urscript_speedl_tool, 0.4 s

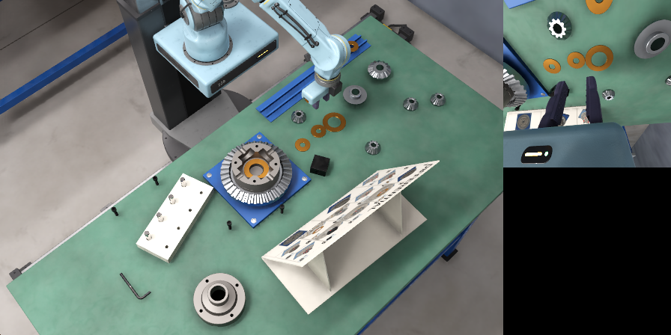R 156 1333 977, 0 100 0, 75 0 66, 30. Base. Camera 1453, -3 87 49, 100 4 0

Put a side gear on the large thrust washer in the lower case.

speedl(in_tool([0.008, 0.175, 0.019, 0.00, 0.00, 0.00]), a=5)
rq_move(149)
set_base([0.000, 0.000, 0.000])
